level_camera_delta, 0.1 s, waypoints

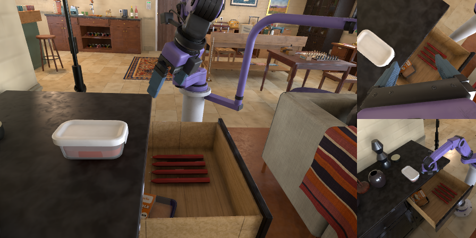R -20 189 528, -34 88 34, 62 -6 78, 94. Camera 594, 3 48 88, 100 -6 0

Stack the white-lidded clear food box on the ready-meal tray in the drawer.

R477523475505469512500
